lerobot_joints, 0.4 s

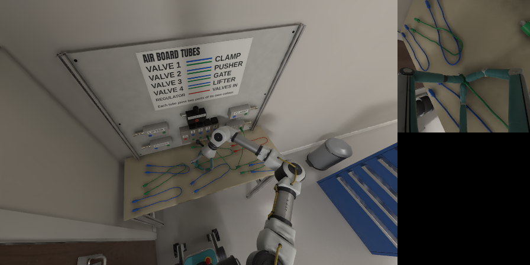R joints 97 53 -86 90 -62 78 -70, 570 -108 3, -13 53 -84, 20 -81 -54, 9, tips 0 -8 166, 11 5 167, -11 5 167. Torso joints 201. Base. Head -16 53. Camera 224 -29 861, 57 -17 -80, -28 -96 0
{"j1.pos": 96.7, "j2.pos": 53.1, "j3.pos": -86.2, "j4.pos": 90.2, "j5.pos": -62.3, "j6.pos": 77.8, "j7.pos": -70.2, "grip.pos": 5, "thumb_x.pos": 0.0, "thumb_y.pos": -7.8, "thumb_z.pos": 165.6, "index_x.pos": 10.8, "index_y.pos": 5.2, "index_z.pos": 166.5, "middle_x.pos": -11.2, "middle_y.pos": 4.8, "middle_z.pos": 166.8, "t1.pos": 200.9, "forward.pos": 0.0, "left.pos": 0.0, "turn_left.pos": 0.0, "pan.pos": -16.5, "tilt.pos": 53.3}

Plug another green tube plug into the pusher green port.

{"j1.pos": 102.1, "j2.pos": 56.4, "j3.pos": -83.6, "j4.pos": 96.9, "j5.pos": -60.3, "j6.pos": 78.9, "j7.pos": -59.3, "grip.pos": 0, "thumb_x.pos": 0.0, "thumb_y.pos": -6.7, "thumb_z.pos": 165.5, "index_x.pos": -0.1, "index_y.pos": 3.2, "index_z.pos": 160.5, "middle_x.pos": 0.3, "middle_y.pos": 2.5, "middle_z.pos": 160.3, "t1.pos": 202.1, "forward.pos": 0.1, "left.pos": -0.1, "turn_left.pos": 0.0, "pan.pos": -16.5, "tilt.pos": 53.4}
